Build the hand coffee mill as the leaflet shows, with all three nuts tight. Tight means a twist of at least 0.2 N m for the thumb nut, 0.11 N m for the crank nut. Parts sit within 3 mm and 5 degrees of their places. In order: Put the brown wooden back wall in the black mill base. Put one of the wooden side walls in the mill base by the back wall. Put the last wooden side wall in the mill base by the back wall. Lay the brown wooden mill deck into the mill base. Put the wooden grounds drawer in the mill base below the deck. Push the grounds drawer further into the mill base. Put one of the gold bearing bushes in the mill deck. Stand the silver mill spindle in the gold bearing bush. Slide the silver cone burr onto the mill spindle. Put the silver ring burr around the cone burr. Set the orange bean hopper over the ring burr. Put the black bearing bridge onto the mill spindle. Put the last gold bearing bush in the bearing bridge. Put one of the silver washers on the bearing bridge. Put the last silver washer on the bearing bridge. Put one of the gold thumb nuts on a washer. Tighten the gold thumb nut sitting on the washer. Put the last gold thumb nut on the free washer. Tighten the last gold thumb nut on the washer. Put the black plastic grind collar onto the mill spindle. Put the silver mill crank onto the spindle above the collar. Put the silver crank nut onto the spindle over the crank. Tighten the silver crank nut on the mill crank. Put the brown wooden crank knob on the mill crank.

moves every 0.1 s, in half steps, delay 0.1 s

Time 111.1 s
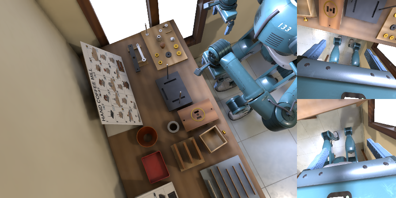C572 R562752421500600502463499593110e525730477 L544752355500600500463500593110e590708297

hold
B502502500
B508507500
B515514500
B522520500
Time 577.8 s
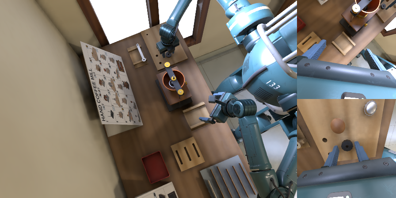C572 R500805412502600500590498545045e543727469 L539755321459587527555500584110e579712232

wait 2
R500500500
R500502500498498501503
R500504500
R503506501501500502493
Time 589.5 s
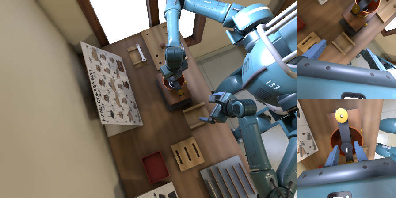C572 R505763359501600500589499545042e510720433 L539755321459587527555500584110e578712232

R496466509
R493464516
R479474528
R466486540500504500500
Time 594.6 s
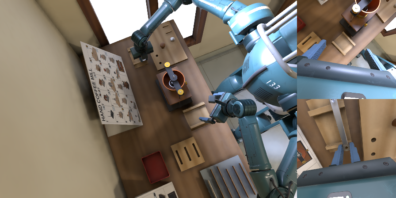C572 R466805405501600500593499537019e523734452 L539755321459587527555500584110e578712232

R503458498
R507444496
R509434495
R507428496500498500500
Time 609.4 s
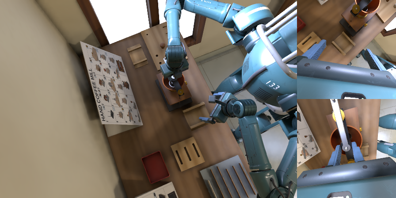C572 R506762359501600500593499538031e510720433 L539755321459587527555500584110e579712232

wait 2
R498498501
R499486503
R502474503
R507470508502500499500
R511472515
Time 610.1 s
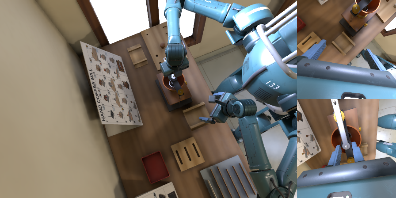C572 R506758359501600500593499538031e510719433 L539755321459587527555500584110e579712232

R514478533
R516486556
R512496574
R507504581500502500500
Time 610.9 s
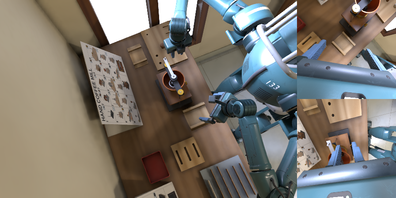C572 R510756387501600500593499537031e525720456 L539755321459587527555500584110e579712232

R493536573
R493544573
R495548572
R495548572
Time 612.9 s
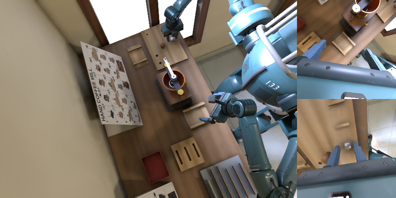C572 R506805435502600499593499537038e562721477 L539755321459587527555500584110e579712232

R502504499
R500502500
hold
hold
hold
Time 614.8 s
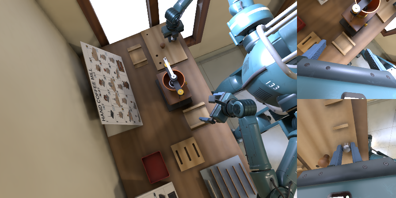C572 R507808436502600500593498537024e561721476 L539755321459587527555500584110e579712232

hold
R500502500500500500493
R500502500500500500504
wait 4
R500498500
R500492500
R500484500
R500476500
R501466497
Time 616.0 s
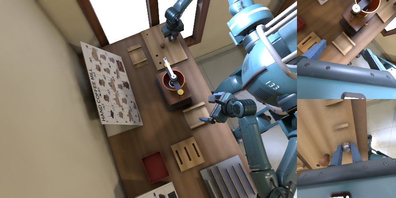C572 R507806436502600500593498537024e562721477 L539755321459587527555500584110e579712232

R500456493e515504505
R500442488
R500428484
R502424480500500500500
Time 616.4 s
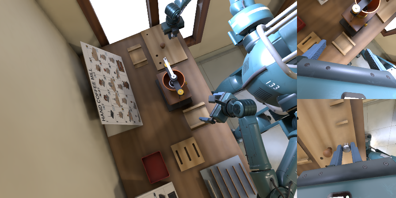C572 R507796434502600500593498537024e565721477 L539755321459587527555500584110e579712232

R502426476
R504430470
R503434461
R504444447
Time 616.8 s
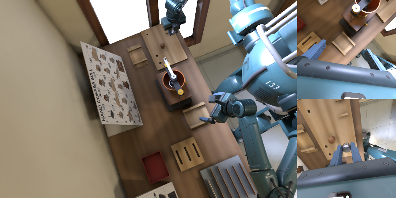C572 R507780429501600500593499537024e565721477 L539755321459587527555500584110e579712232

R504454435
R508460429
R512460424
R512458424
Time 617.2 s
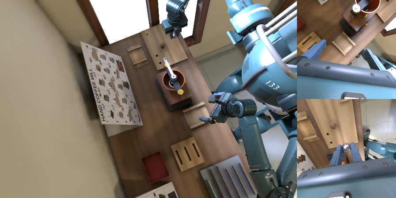C572 R509769416502600500593498537024e555722474 L539755321459587527555500584110e579712232

R509458423
R509458423
R508458426e429486453 Le500500500
R503466429
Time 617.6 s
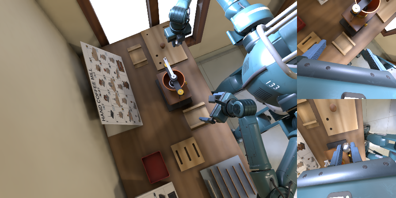C572 R511759399501600500593498537024e539722466 L539755321459587527555500584110e579712232

R497476430
R493486431
R486490432
R487492434
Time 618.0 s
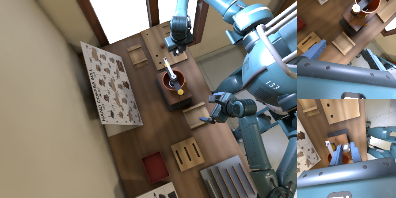C572 R511754384502600501593498537024e524719454 L539755321459587527555500584110e579712232

R489492433
R492490433
R491492436
R491498448
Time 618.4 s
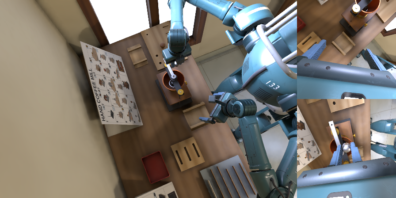C572 R509752369502600500593498537024e514718441 L539755321459587527555500584110e579712232

R492504461
R493510476
R493516488e497500495
R495518496
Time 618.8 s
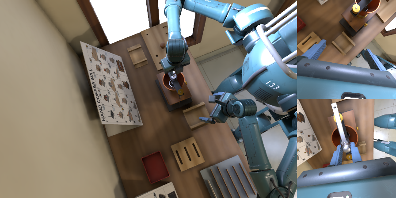C572 R507752360502600500593498537024e510718432 L539755321459587527555500584110e579712232

R497514499
R499510498
R499506498
hold
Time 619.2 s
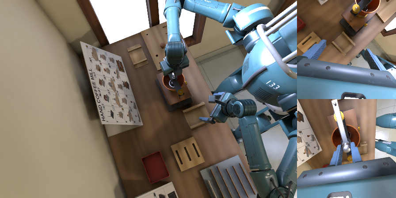C572 R506756359502600500593498537024e510718432 L539755321459587527555500584110e579712232

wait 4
R498500501
hold
R498502501
hold
hold
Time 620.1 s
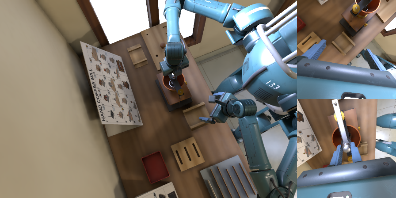C572 R506756359502600500593498537024e510718432 L539755321459587527555500584110e579712232

R497500499
R497502499
hold
R502502499
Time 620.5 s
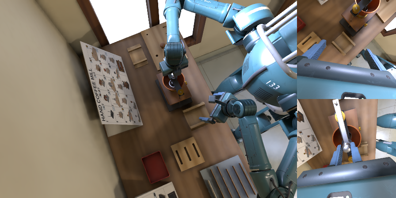C572 R505756359502600500593498537024e510719432 L539755321459587527555500584110e579712232

R502504499
hold
R500502500
R501502502
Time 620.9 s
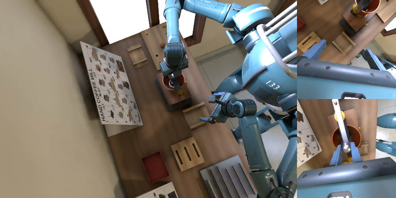C572 R505757359502600500593498537024e510719432 L539755321459587527555500584110e579712232

R501504502
R500504500
R500504500
R500504500
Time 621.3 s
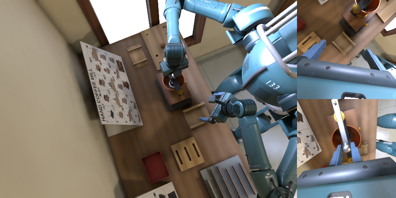C572 R505758359502600500593498537024e510719432 L539755321459587527555500584110e579712232

R500504500
R500504500
hold
R500500500
hold
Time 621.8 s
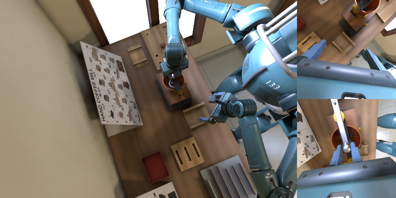C572 R506758359502600500593498537024e510719432 L539755321459587527555500584110e579712232

hold
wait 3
R500500500498508501500
R500500500498516501500
R500500500500526500500
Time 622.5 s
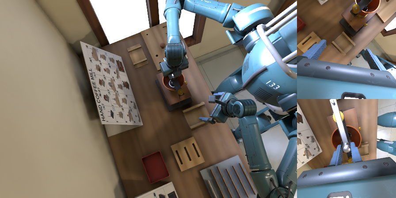C572 R506758359501600500594499533024e510719433 L539755321459587527555500584110e579712232

R500500500500534500500
R500500500500536500500
R500500500500536500500
R500502500500536500500
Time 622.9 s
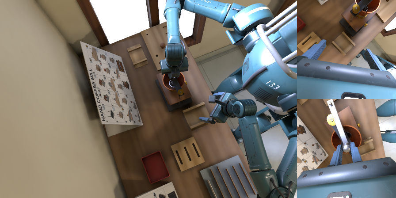C572 R506758359501600499600499509024e510719433 L539755321459587527555500584110e579712232

R500502500500536500500
R500502500500536500500
R500502500500536500500
R500502500500536500500
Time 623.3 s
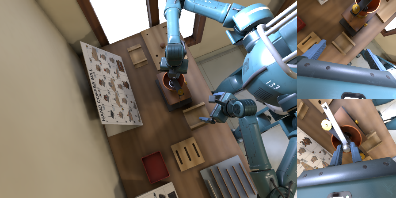C572 R506758359501600499598499481024e510719433 L539755321459587527555500584110e579712232

R499502498500538500500
R500502500500538500500
R500500500501536502500
R498502501501536502500
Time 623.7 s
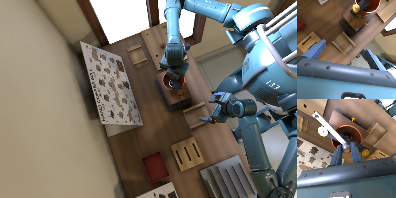C572 R506758359501600498589499454024e510719433 L539755321459587527555500584110e579712232

R499502503500536500500
R499500503500536500500e502492503
R498500501500536500500e502490499
R498500501500536500500
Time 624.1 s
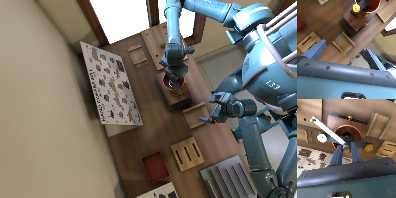C572 R505758359500600498573498432024e510718433 L539755321459587527555500584110e579712232

R498500501503536501500
R498500501503536501500
R498500501501538502500
R498500501500538500500
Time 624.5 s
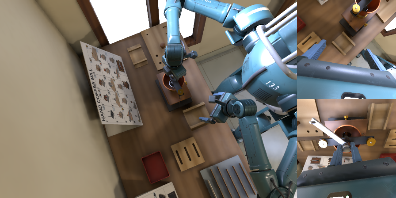C572 R505758359500600498552499414024e510718433 L539755321459587527555500584110e579712232

R498500501500536500500
R498500501501536502500
R498500501501536502500
R500498500501536502500
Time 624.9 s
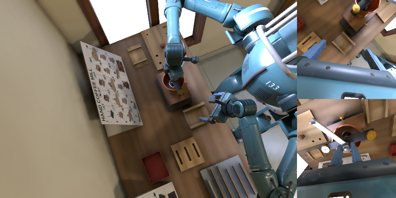C572 R505758359500600498526498403024e510717433 L539755321459587527555500584110e579712232

R500498500500536500500
R500498500500536500500
R500498500500536500500
R500500500500528500500
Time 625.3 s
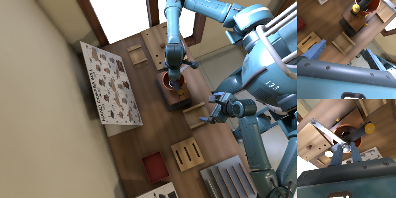C572 R505758359499600498498498400024e510717433 L539755321459587527555500584110e579712232

R502500499500520500500
hold
R500500500502502499500
R500500500
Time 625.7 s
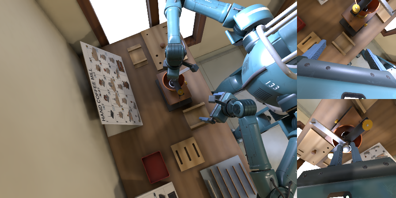C572 R505758359499600499486498401024e510717433 L539755321459587527555500584110e579712232

hold
hold
R501500502500506500500
R501500502500514500500
R500500500502520499500
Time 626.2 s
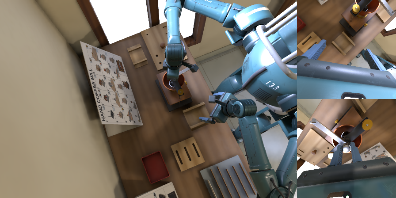C572 R505758359499600499484499401024e510717433 L539755321459587527555500584110e579712232

R500500500502526499500
R500500500500528500500
R499500503500528500500
R498500501500530500500e501490502
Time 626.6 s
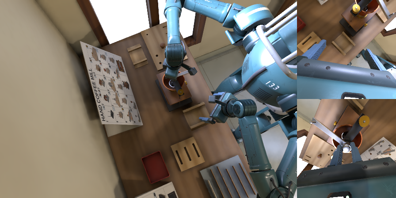C572 R505758359499600499466499406024e510717433 L539755321459587527555500584110e579712232

R498500501502530499500
R501500502502528499500
R501500502500528500500
R499500503500528500500
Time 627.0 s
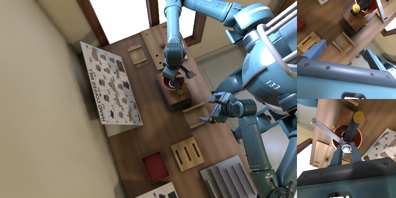C572 R505758359499600499447499416024e510715433 L539755321459587527555500584110e578712232

R498500501502528499500
R498500501502528499500
R500500500500528500500
R500500500501528502500
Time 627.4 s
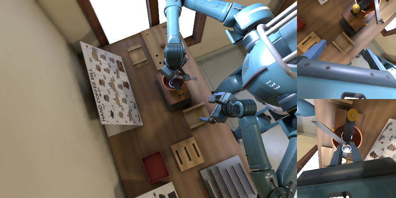C572 R505758359499600500430499429024e510715433 L539755321459587527555500584110e579712232

R500500500503528501500
R501500502502524499500
R501500502500516500500
R501500502500508500500
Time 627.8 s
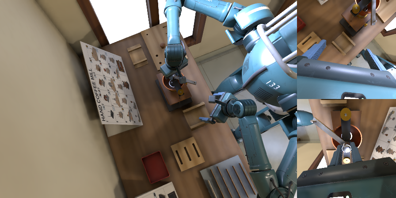C572 R505758359499600500417499445024e510715433 L539755321459587527555500584110e578712232

hold
hold
L500500507501498502496
L497502515502496503485
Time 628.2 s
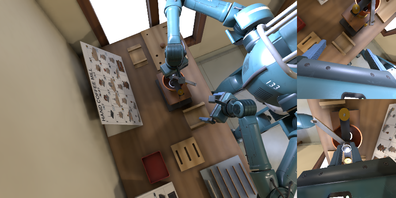C572 R505758359498600500415499448024e510715433 L539755321459587527555500584110e579712232

L494504529504494507500
L490504543506490510486
L487504549505488513500
L486502552505488513485
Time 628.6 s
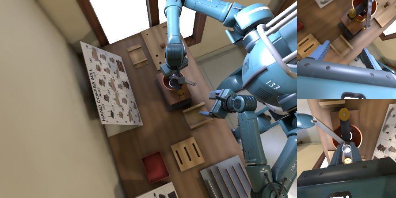C572 R505758359498600500415499448024e510715433 L538756327453584527550500586086e573712236

L487502554508488514500
L487502554508488514484
L489500553508488514500
L490502552505488513487
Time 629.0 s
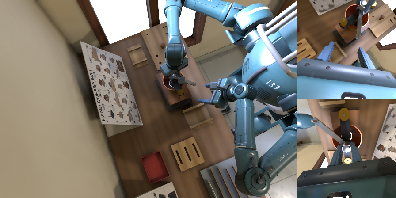C572 R505758359498600500415499448024e510715433 L535757338442577526542501591062e562712248

L489504545505488513500
L487508537506490510500
L486512524
L485514513501500502495
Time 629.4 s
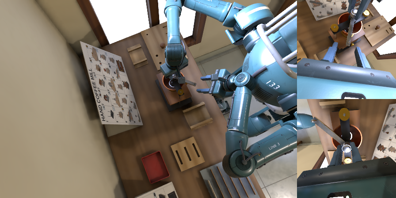C572 R505758359498600500415499448024e510715433 L532757348433570524534500594049e553713261

L486516508500500500500
L487518505
L486518503
L484516504500500500496
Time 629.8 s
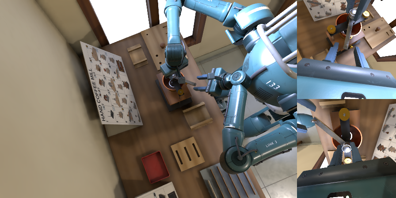C572 R505758359498600500415499448024e510715433 L529761350433570524533500594044e552716263

L483514507
L485514506
L489510504
L494506501
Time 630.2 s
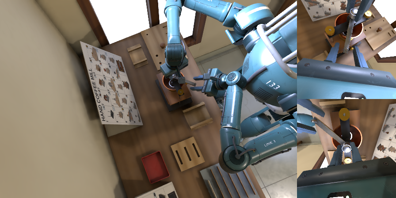C572 R505758359498600500415499448024e510715433 L525764351433570524533500594040e552718264

L497502502
hold
hold
hold
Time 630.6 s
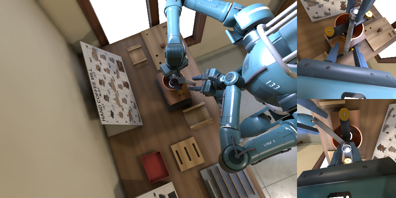C572 R505758359498600500415499448024e510715433 L524765352433570524533500594040e552718264

L500500500500500500476
hold
hold
hold
hold
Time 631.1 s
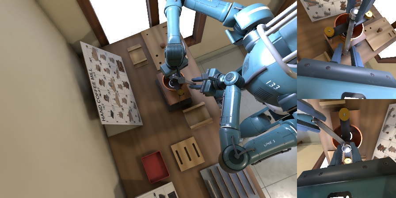C572 R505758359499600500415499448024e510715433 L524765352433570524533500594020e552718264

hold
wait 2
R500500500500500500515
R500500500500500500509
hold
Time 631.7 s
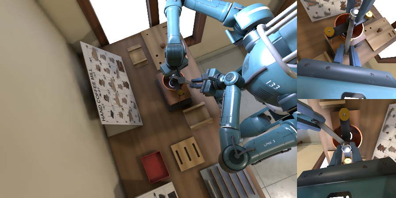C572 R505758359498600500415499448030e510715433 L524765352433570524533500594016e552718264

hold
R500500500500492500500
R500500500500476500500
R501500502500454500500
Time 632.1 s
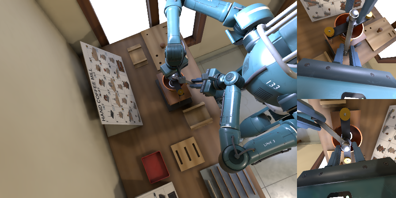C572 R505759359498600500417499444033e510715433 L524765352433570524533500594016e552718264

R501500502500428500500
R500500500500412500500
R500500500500406500500
R500500500500406500500e500500500
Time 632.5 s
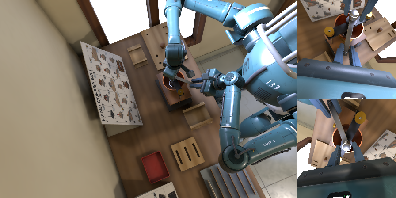C572 R505759359499600499460499408033e510716433 L524765352433570524533500594016e552718264

R500500500500408500500e500498500
R500500500500406500500
R500500500500406500500
R498502501500406500500
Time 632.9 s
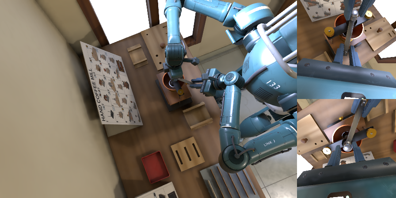C572 R505758359500600499529499404033e510717433 L524765352433570524533500594016e551718264

R498500501500406500500
R500500500500406500500
R500500500500406500500
R499500498500406500500
